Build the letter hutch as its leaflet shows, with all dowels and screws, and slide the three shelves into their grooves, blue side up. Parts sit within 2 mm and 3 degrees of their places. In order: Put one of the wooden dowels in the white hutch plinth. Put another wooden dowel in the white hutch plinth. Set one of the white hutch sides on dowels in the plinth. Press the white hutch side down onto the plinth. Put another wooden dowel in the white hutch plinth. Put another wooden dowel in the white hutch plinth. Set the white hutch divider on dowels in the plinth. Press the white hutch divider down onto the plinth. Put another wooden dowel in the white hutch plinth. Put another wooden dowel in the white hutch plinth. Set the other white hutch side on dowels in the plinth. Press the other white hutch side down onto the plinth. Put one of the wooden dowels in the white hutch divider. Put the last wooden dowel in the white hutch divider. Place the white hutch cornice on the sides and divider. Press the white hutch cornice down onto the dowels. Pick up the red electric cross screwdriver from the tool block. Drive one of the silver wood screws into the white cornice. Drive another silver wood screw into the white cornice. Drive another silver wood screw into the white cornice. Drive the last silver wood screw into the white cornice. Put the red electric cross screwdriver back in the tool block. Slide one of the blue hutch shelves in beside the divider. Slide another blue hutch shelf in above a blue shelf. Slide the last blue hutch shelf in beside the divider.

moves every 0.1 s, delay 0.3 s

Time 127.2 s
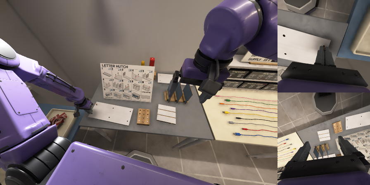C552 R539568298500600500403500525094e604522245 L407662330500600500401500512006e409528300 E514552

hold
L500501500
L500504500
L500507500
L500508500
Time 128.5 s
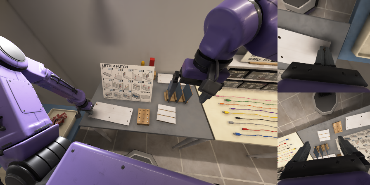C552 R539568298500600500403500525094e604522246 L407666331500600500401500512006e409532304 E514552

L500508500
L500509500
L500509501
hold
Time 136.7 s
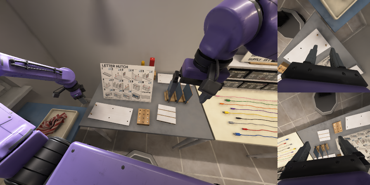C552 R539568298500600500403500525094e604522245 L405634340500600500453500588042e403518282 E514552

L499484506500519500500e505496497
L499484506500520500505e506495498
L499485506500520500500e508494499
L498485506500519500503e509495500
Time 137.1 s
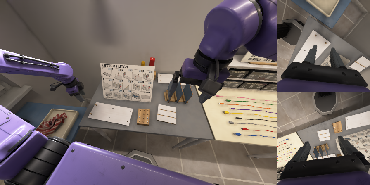C552 R539568298500600500403500525094e604522245 L404628342500600500476500597045e404516280 E514552

L499485506500519500500e510495500
L499484506500519500500e509495499
L499484506500519500500e509496499
L499485506500517500503e508496499
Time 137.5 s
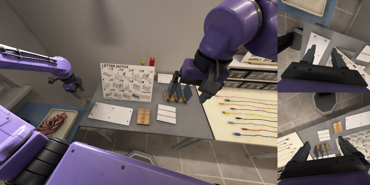C552 R539568298500600500403500525094e604522245 L404622344500600500504500600053e408514279 E514552

L499489504500513500500e506497500
L500492503500509500500e504498500
hold
L500498501500502500500
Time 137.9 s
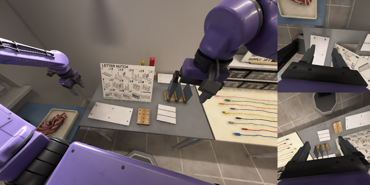C552 R539568298500600500403500525094e604522245 L403616347500600500528500596056e411512279 E514552

hold
L500500500
hold
R501500500 L500501499500500500496
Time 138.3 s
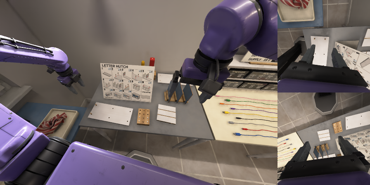C552 R539568298500600500403500525094e604522245 L404615347500600500534500594056e411512279 E514552

R504500500500502500500 L500505497
R510501499500504500500 L501511495500500500489e506499505
R520500498500507500500 L503523490e513499511
R530500497500510500500 L504533487500500500487e513501515
R539500498500513500500 L504541483
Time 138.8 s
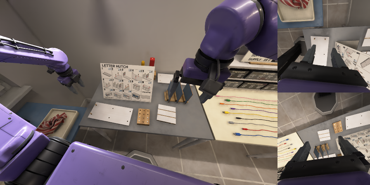C552 R540568298500600500404500526094e604522245 L404616347500600500533500594041e411512279 E514552

R542501498500514500500 L504544481500500501486
R543501498500515500500 L503545480
R543500498500516499500e520519483 L503545479500500500486
R543500498500516499500e519520484 L504545479
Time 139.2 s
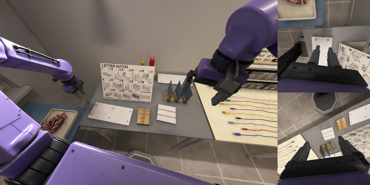C552 R553568297499600500409499541094e611526237 L405630341500600500533500594014e414514285 E514552

R543500498500516499500 L504544479
R541500498499515499500 L503543483
R537500498499513499500e511514487 L501542487
R527500498500510499500e509513492 L500533492
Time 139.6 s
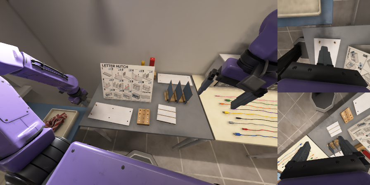C552 R569568296499600501419499559094e618533231 L406648333500600499534501594000e413519293 E514552

R518500499500506499500e507511496 L500523496
R510500500500503499500 L500511498
hold
hold
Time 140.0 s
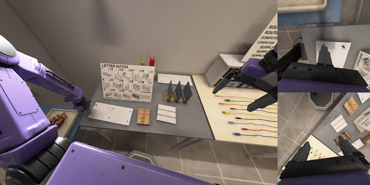C552 R580568296500600500428499569094e622538226 L406661330500600499533501594000e411527301 E514552

hold
hold
L500501501
L500502501
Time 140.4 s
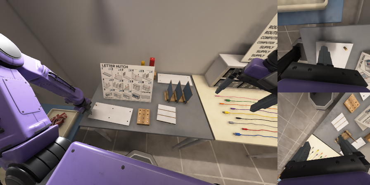C552 R581568296500600500429500570094e622539227 L406662329500600500533500594000e411528301 E514552

hold
hold
hold
hold
L500503500
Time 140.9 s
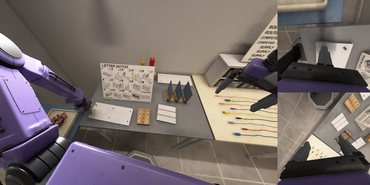C552 R581568296500600500429500570094e622539227 L406662330500600500533500594000e411528302 E514552

L500506500
L500508500
L500508500
L500509500
L500510500
L500510500
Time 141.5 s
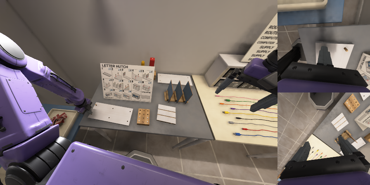C552 R581568296500600500429500570094e622539227 L406664330500600500534500594000e411530303 E514552

L500510500
L500511500
hold
hold
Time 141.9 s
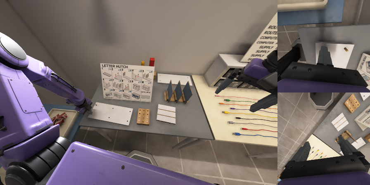C552 R581569296500600501429500570094e622539227 L406664330500600500534500594000e411530304 E514552

R498500503 L499502502500500500514
L498502503500500500505
hold
hold
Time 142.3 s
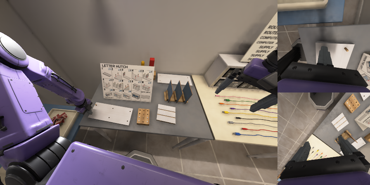C552 R581569296500600501429500570094e622539228 L406664330500600500534500594000e411530304 E514552

hold
L500500500500500500519
hold
hold
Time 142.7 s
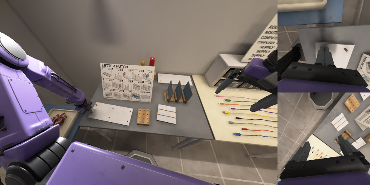C552 R581568296500600500429500570094e622539227 L406664330500600500534500594005e411530303 E514552

hold
L500500500
hold
hold
L500498500
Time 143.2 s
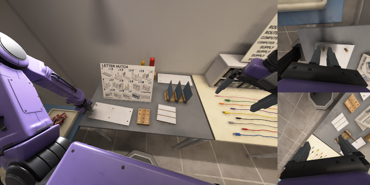C552 R581568296500600500429500570094e622539227 L406664330500600499534501594024e411530303 E514552

L500490500
L499481500
L500474500
L501474500
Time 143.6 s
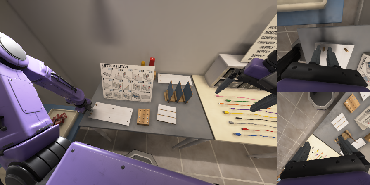C552 R582568296500600500429500570094e622539226 L406663330500600499534501594024e412529302 E514552

L501483500
L500493500
hold
hold
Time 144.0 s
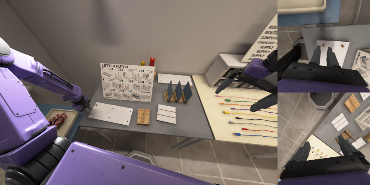C552 R581568296500600500429500570094e622539227 L406654330500600500534500594024e412523297 E514552

hold
L500499499
R500495500e500495500 L500495500e500495500
R500487500e500487500 L500487500e500486500
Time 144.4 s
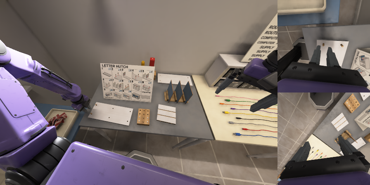C552 R582568296500600500429500570094e622539226 L406654330500600499534501594024e412523296 E514552

R500477500e500478500 L500478500e501478499
R500472500e499474500 L500472500e501473497
R500472499e499474500 L500472499e501473497
R500474499e500475500 L500474500e500475498
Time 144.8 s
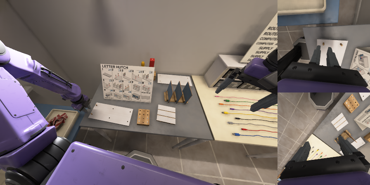C552 R581568296500600500429500570094e622538226 L406654330500600500534501594024e412522296 E514552

R500480500e501478500 L500480500e499479503
Re502486500 L500489501e499486505
R500497500
R500500500
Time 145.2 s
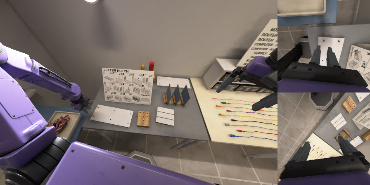C552 R581567296500600500429500570094e622538227 L406653330500600500534501594024e412522296 E514552

hold
hold
hold
hold
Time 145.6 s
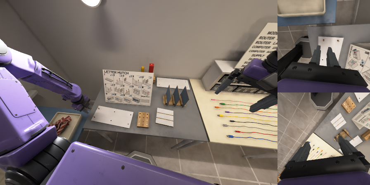C552 R581569296500600500429500570094e622539226 L406654330500600499534501594024e412523297 E514552

B501500505
B503500516
B505500529
R499500502 L499500500 B506500541
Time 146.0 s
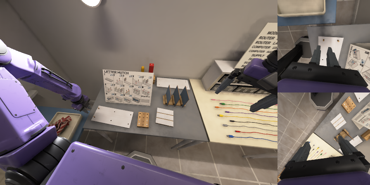C552 R581569296500600500429500570094e622539227 L406654330500600500534501594024e412523297 E514552

R498500502 B508500551
L498500499 B510501560
B512501568
R499500501 B512501574
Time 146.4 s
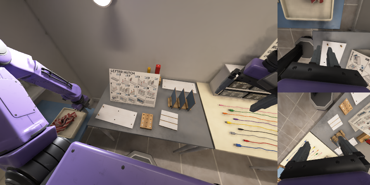C552 R581569296500600500429500570094e622539224 L406654330500600499534501594024e413523298 E514552

B513501577
B513501579
B513501579
B513501577
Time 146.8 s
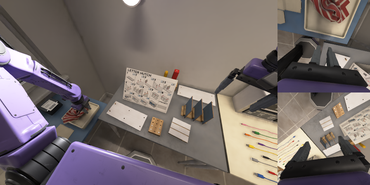C552 R581569296500600500429500570094e622539227 L406654330500600499534501594024e412523296 E514552

B513501572
B511501566
B510501559
B508501549
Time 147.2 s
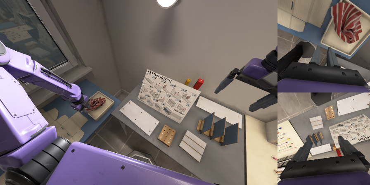C552 R581569296500600500429500570094e622539227 L406654330500600499534501594024e412523296 E514552

B506500538
R501500498 B504500526
L501499500 B503500515
R502500498 L502500501 B505500505
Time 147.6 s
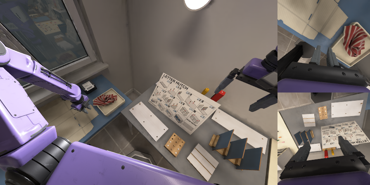C552 R581569296500600500429500570094e622538225 L406654330500600499534501594024e413523297 E514552

B514500500
L501500501 B529500499
B543500499
B554500499
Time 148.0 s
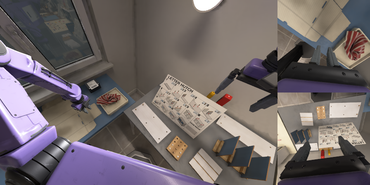C552 R581568296500600501429500570094e623539228 L406654331500600500534500594024e413523298 E514552

B559500499
B559500500
B554500500
B545500500
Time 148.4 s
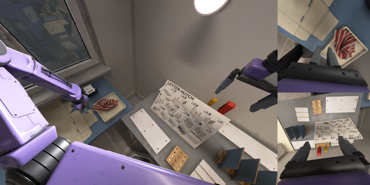C552 R581569296500600500429500570094e622539226 L406654330500600499534501594024e412523296 E514552

B532500500
B516500500
B505500496
B503500485
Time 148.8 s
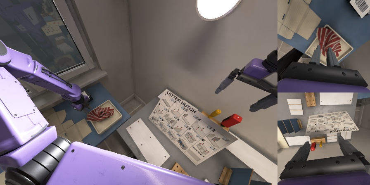C552 R581569295500600500429500570094e621539224 L406654330500600499534501594024e411523294 E514552

B506500470
L502500501 B509500456
R504502505 B511499445
L503501504 B514499435
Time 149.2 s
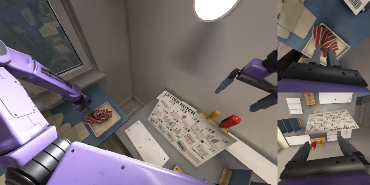C552 R582568296501600501429500570094e623539228 L407654331500600500534500594024e413523298 E514552

R502500499 B515499429
B516499425
B516499424
R500500499 B516499425
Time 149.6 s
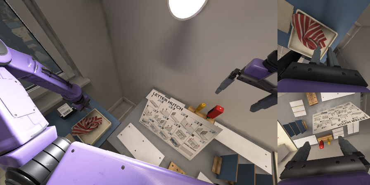C552 R582569295500600500429500570094e622539226 L407654330500600499534501594024e412523296 E514552

B515499430
B513499438
B511499449
B508499461
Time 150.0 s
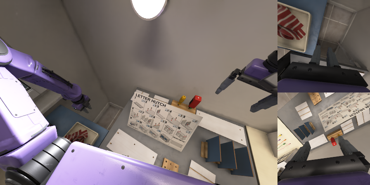C552 R582569295500600500429500570094e622539226 L407654330500600499534501594024e412523296 E514552

L499499498 B505500475
R498499500 B503500489
L498500498
hold
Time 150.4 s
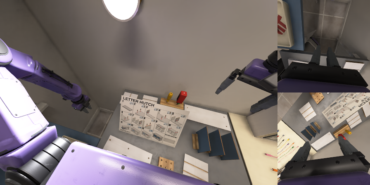C552 R582569295500600500429500570094e622539227 L406654330499600499534501594024e411523296 E514552

hold
R500500500 L500500500
hold
hold
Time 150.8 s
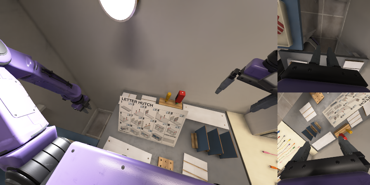C552 R582569296500600500429500570094e623539226 L406654330500600499534501594024e413523296 E514552

hold
hold
hold
hold
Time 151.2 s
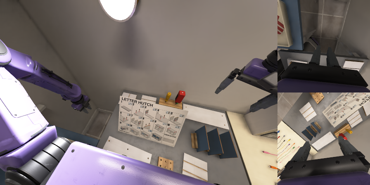C552 R581569296500600500429500570094e622539227 L406654330500600499534501594024e412523296 E514552

L506501503500500499503
L512503507500500498514
L523506514499499497500
L532508520499499496511
L539509526498498495500
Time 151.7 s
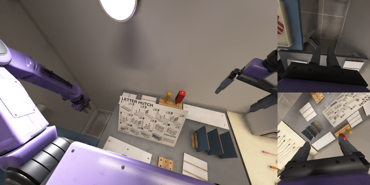C552 R581569296500600500429500570094e622539227 L407654330500600500534500594025e412523297 E514552

L542510528498498494511
L543510530498498494500
L543511530499499494511
L543510529499499494500
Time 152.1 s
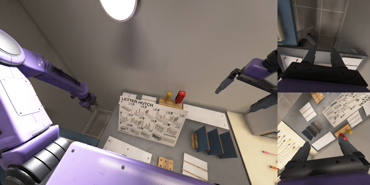C552 R581569296500600500429500570094e622539227 L419658338506600497532501595060e416528304 E514552

L543509528499498494511
L543509529499498494500
L543511529499498494511
L544511530499498494500
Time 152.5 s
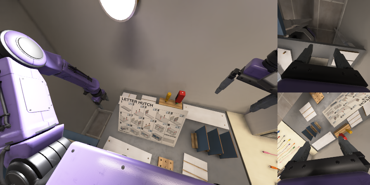C552 R581569296500600500429500570094e622539227 L433661348512599495531501595071e419534310 E514552

L545511529499498494500
L545512527500499495500
L544514523
L544516520
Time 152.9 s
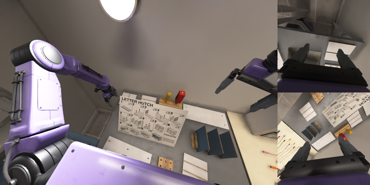C552 R581569296500600500429500570094e622539227 L452666360520598493528501596093e425545318 E514552

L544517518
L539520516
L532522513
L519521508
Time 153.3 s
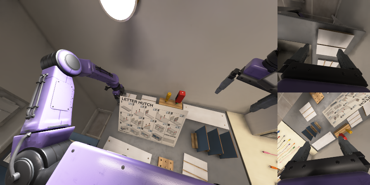C552 R581569296500600500429500570094e622539227 L468671368523597493527501596093e436555323 E514552

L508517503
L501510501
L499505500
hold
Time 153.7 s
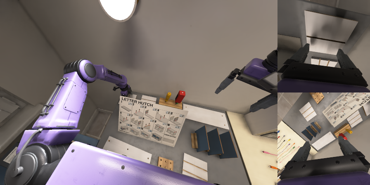C552 R581569296500600500429500570094e622539227 L479679372523597493527501596093e442564325 E514552

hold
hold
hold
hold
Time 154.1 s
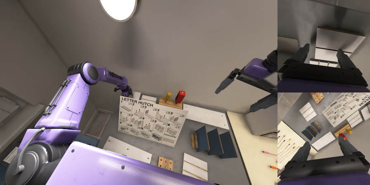C552 R581569296500600500429500570094e622539227 L479681372523597493527500596093e443565325 E514552

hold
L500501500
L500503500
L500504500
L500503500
